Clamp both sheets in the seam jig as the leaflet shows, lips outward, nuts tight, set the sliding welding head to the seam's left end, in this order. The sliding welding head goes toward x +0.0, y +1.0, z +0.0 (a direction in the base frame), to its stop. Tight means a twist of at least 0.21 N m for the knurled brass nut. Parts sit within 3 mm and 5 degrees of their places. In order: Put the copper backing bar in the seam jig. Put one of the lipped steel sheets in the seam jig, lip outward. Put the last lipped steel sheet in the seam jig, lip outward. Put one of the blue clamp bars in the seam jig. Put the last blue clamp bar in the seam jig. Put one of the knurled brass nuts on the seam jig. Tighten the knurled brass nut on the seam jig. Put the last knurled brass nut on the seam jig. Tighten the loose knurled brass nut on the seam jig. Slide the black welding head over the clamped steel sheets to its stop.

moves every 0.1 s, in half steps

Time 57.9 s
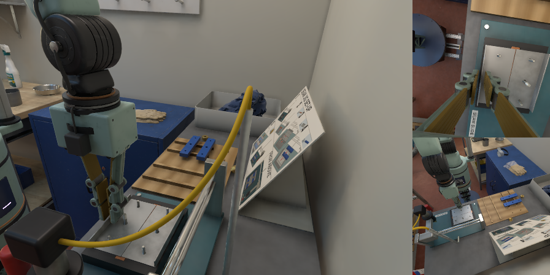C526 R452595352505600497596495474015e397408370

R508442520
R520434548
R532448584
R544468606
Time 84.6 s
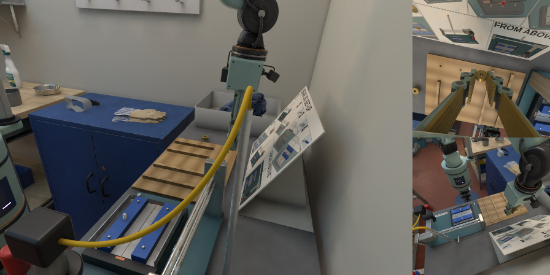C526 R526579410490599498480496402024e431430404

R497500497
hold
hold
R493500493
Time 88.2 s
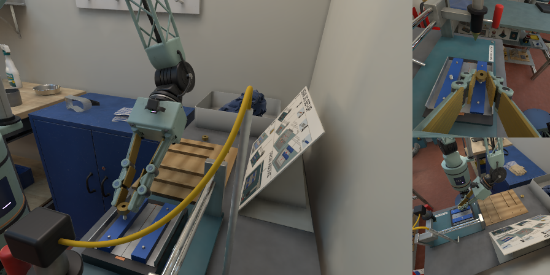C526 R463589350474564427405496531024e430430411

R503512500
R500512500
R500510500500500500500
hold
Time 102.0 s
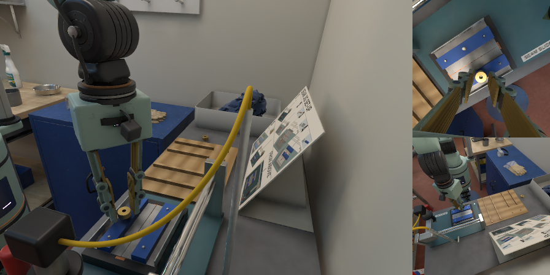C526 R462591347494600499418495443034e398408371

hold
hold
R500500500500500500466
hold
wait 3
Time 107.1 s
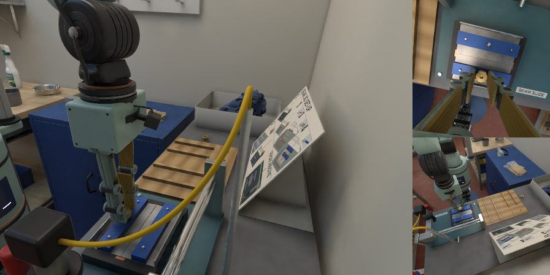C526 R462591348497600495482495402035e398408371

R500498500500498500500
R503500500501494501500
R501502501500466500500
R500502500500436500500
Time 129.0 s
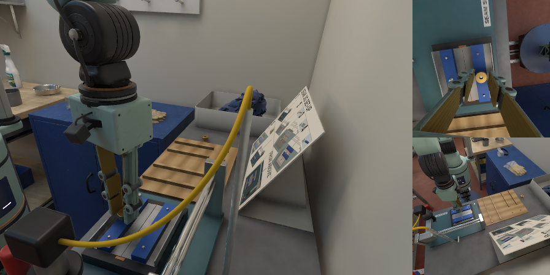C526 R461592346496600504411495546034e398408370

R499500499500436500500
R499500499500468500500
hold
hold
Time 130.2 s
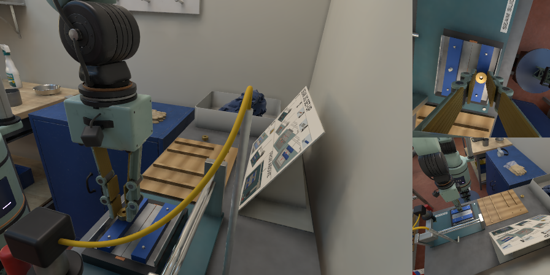C526 R461592346495600503402495521025e398408370

R500498500500560500500
R500500500500576500500
R500500503500578500500
R500500503500576500500
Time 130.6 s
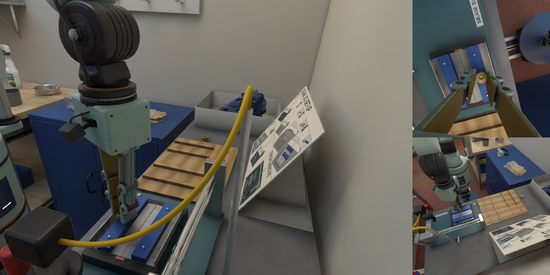C526 R460592346498600505429495570025e398408370

R500498500500576500500
R500498500500576500500
R500498500500578500500
R500498500500576500500
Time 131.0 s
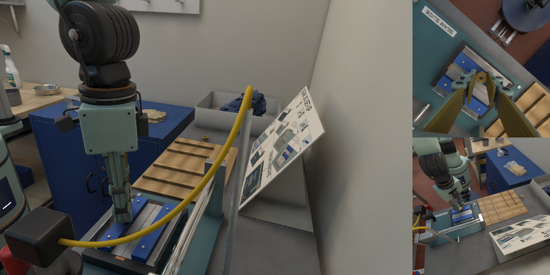C526 R459592346501600505480495598025e398408370

R500498500500576500500
R500498500500576500500
R500498500500576500500
R500498500500576500500
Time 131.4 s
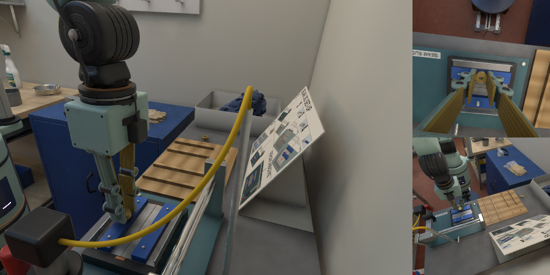C526 R459592347504600504537495593025e398408370

R500498500500578500500
R500498500500578500500
R500500497500576500500
R500500497500576500500
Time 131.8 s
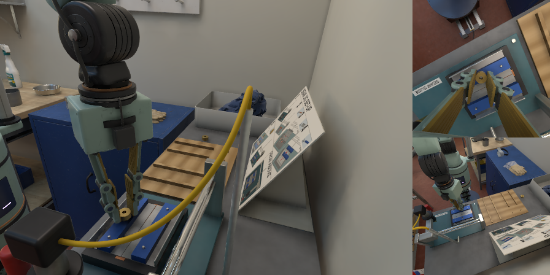C526 R459592348505600501582495557025e398408370

R500500497500576500500
R499500499500576500500
R499500499500576500500
R499500499500578500500
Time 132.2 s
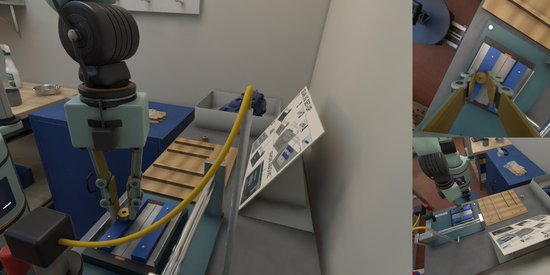C526 R459592349505600498600495502025e398408370

R499500499500578500500
R499500499500576500500
R499500499500576500500
R499500499500578500500
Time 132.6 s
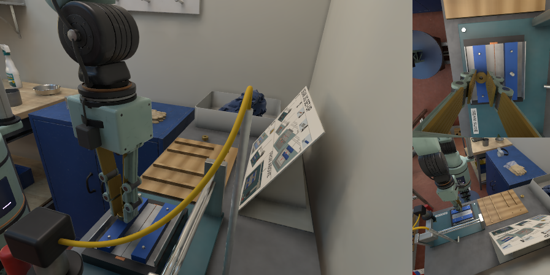C526 R461592349503600496584495447025e398408370

R499500499500578500500
R499500499499578501500
R499500499499576501500
R500500500500552500500
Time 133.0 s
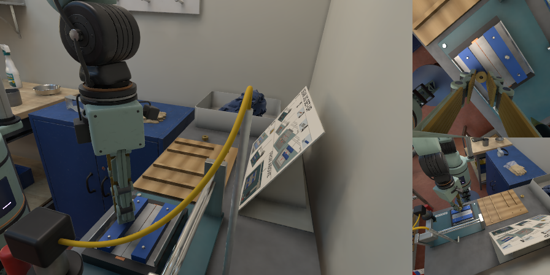C526 R461592349500600494545495411027e398408370

hold
hold
R500500500500502500519
hold
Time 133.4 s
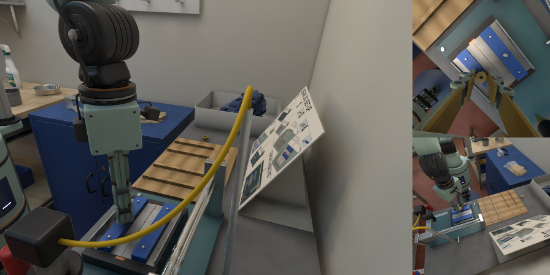C526 R461592349500600494542495409034e398408370

hold
hold
R500498500
R500488503
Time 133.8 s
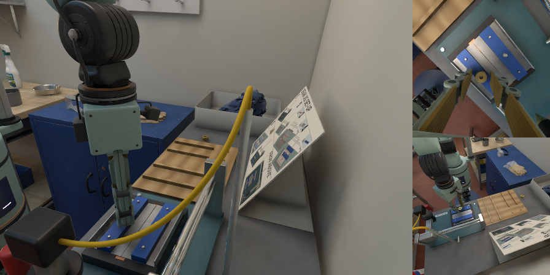C526 R461591349500600494541495409046e398408370

R503476508
R511464528500494500500
R521460552500486500500
R529468584500472500500
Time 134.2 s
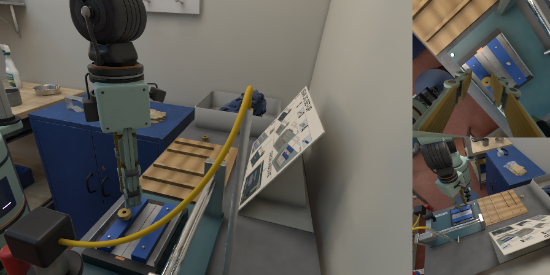C526 R464584357501600494548494412046e394405376

R538482606501458501500
R544494617501448501500
R542502619503442500500
R542502619503438500500
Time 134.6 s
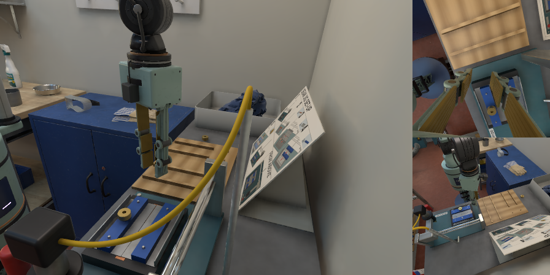C526 R472582382502600493578494438046e398405389

R546500620504434499500
R546502618506430500500
R545506610506428500500
R545504613506428500500
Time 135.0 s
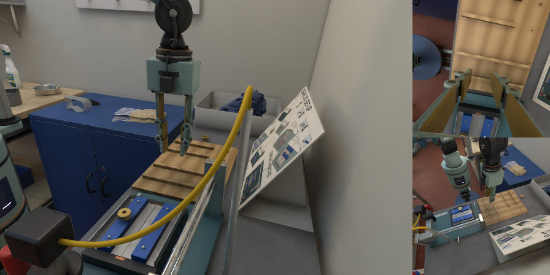C526 R481583407504600495599496486046e404408402

R544502617504426499500
R541502617504426499500
R538502617504426499500
R539502616506426500500
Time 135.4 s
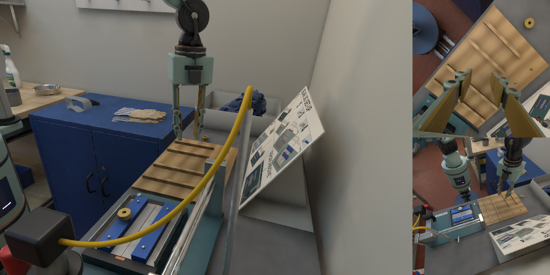C526 R489583432505600498592497540046e409413416

R541500617506428500500
R542500616506432497500
R542500616506436497500
R541504615504440499500
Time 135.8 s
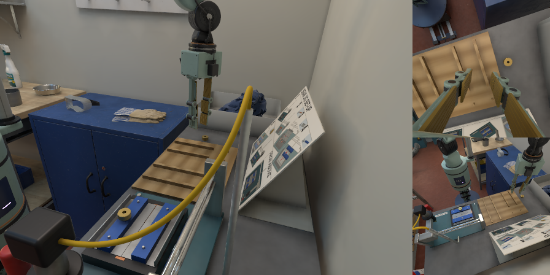C526 R497582456504600501561497579046e414418429

R541516612504444499500
R532536592504454499500
R525554565504464499500
R515554535504478499500
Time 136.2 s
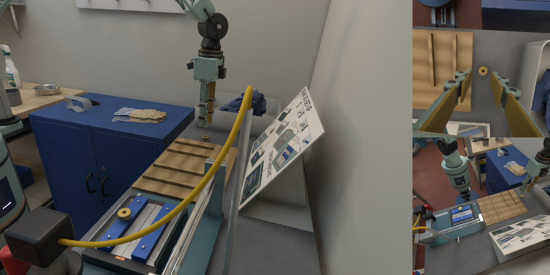C526 R504590473502600502533497594046e421428441

R508538514506490497500
R503518500504496496500
hold
hold
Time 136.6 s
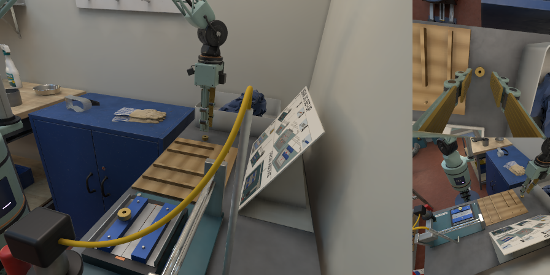C526 R504594474504600504530495595046e424430442

hold
hold
R499514499500500500503
R499526496
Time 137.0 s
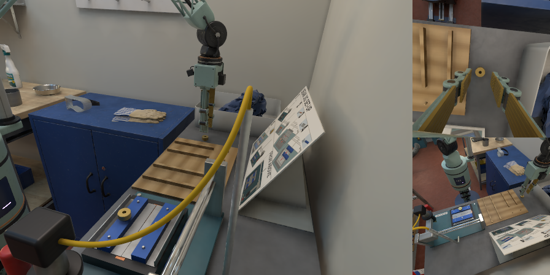C526 R504596474504600504530495595049e424431442

R499538496500500500496
R499540496
R499534499
R497522500500500500505
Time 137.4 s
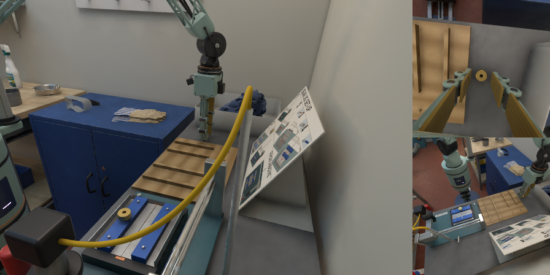C526 R504603473503600504531495595044e427434443

R499510501
hold
R500500500
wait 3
R500500500500500500460
R500500500500500500460
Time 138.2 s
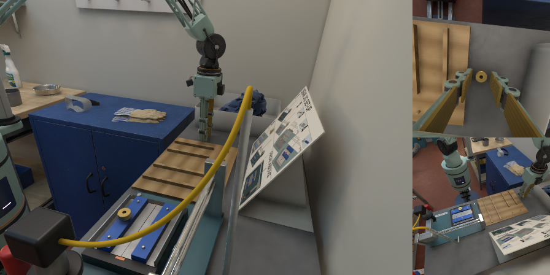C526 R504604473504600504531495595044e428435443

R500500500500500500460
R500500500500500500460
hold
hold
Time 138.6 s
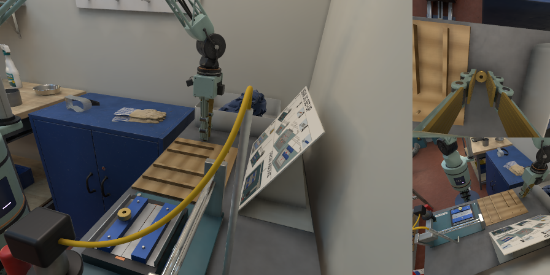C526 R504604473504600504531495595025e428435443

R500496500
R500490500
R500476500
R497462500
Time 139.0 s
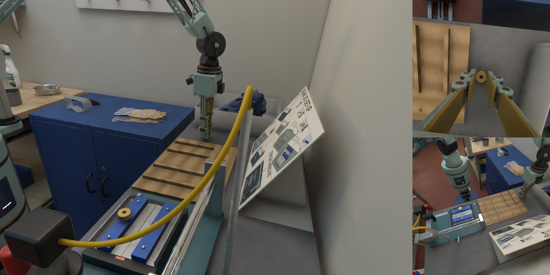C526 R504602473504600504531495595025e427434443

R499442499
R499422496
R496416484
R492428466
